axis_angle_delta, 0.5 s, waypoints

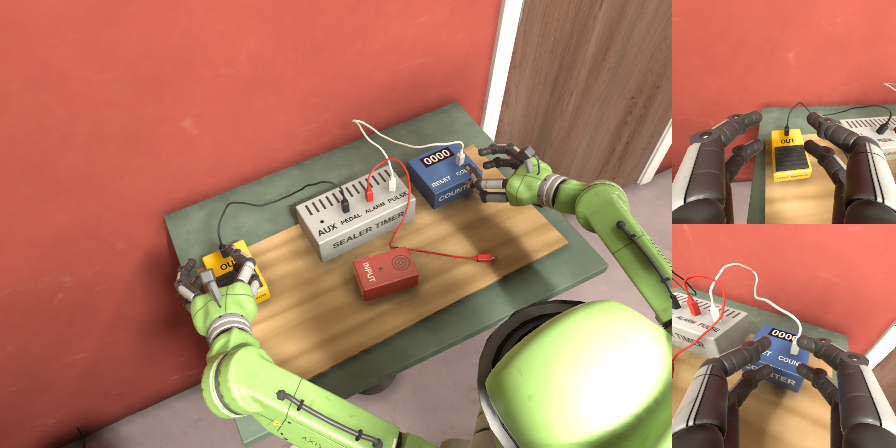R 587 -166 118, 91 24 -32, 30 -94 16, 27, tips 18 -21 147, 18 22 146, -18 22 146, -18 -22 146. L 573 376 210, 94 -13 -32, -14 -99 0, 49, tips 18 33 147, 18 -32 147, -18 -33 147, -18 32 147. Base. Camera 25 379 956, 56 -23 -80, -47 -88 -8

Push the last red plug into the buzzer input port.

right position: -2.5 1.3 0.8; rotation: -0.50 0.76 0.42 18.5; gripper: 2.6; thumb: 0.0 0.0 0.0; index: 0.0 -0.1 0.0; middle: 0.0 -0.1 0.0; ring: 0.0 0.1 0.0
left position: 0.0 0.0 0.0; gripper: 5.0; thumb: 0.0 0.0 0.0; index: 0.0 0.0 0.0; middle: 0.0 0.0 0.0; ring: 0.0 0.0 0.0
base: 0.0 0.0 0.0
